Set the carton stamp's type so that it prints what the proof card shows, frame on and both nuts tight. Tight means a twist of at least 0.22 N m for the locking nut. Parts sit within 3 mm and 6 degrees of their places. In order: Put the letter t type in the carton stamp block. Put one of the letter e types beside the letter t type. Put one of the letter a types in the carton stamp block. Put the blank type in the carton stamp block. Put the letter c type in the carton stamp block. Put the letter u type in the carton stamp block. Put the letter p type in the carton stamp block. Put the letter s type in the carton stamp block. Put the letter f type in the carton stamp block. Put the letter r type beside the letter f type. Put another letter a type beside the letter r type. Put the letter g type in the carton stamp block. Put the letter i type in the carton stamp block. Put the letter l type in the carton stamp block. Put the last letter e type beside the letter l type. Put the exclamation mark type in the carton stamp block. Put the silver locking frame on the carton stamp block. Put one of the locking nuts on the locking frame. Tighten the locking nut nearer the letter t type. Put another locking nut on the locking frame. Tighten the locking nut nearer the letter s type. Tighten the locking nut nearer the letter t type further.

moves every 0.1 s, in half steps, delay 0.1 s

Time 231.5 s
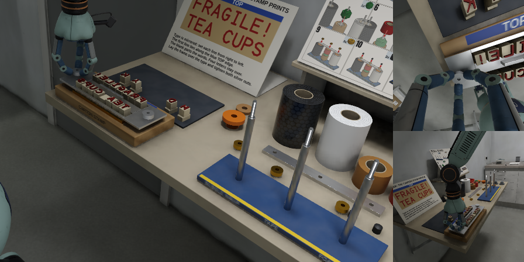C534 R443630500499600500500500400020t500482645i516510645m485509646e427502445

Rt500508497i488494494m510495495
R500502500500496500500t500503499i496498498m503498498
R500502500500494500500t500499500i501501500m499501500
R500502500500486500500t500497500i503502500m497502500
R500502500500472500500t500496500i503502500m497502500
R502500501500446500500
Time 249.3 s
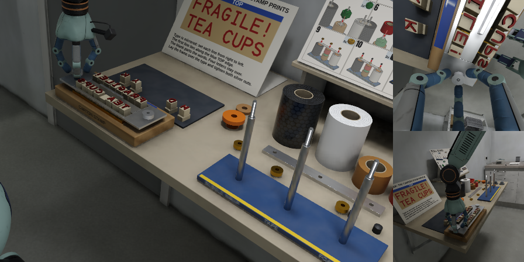C534 R443631500499600499432499427034t500475647i522513647m478513646e427503446

R500500500500460500500
R500500500500486500500
hold
hold
R500500500500504500500t500505500i495497500m503498500
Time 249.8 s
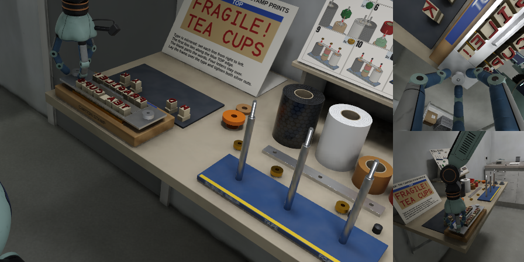C534 R443631500499600499453499412034t500475647i522513647m478513646e428503446

R500500500500508500500
R500500500500520500500t500505500m503498500
R500500500500536500500t500503500m504498500
R500500500500558500500t500503499i495497498m504498499
R500500500500578500500t500509496i488493494m510494495
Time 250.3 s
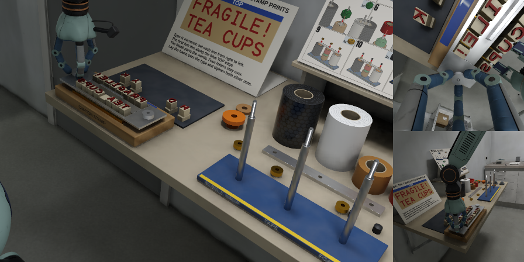C534 R444631500499600500435499424024t500480647i518510647m482511646e428503446

R500500500498596499500t500511495i485492492m512492493
R500500500498608499500
R500500500500610500500t500512495i486492493m512490493
R500498500500612500500i485491492m513490493
R502498501500614500500t500513494m513489492
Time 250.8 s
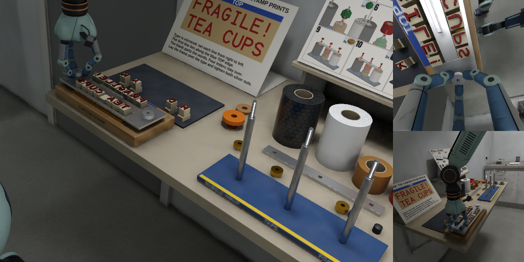C534 R443631500500600500400500507020t500482646i515509646m484511645e427503446

R502500501500614500500t500512495m513489493
R502500501500614500500t500511495i486492493m511490494
R502500501498612499500
R502500501497612501500t500509496i488493494m509490495
R502500501500612500500i489493494m508491495
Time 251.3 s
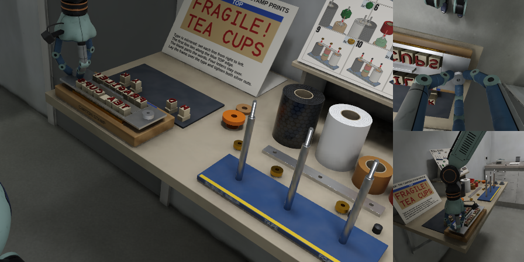C534 R443631500500600499457501590020t500482646i515509646m484511645e427503446

R502500501500612500500t500508497m507491496
R501500498500612500500i490494495
R501500498500614500500m506492496
R501500498500612500500t500508497i491495496
R501500498500614500500t500507497m505493497
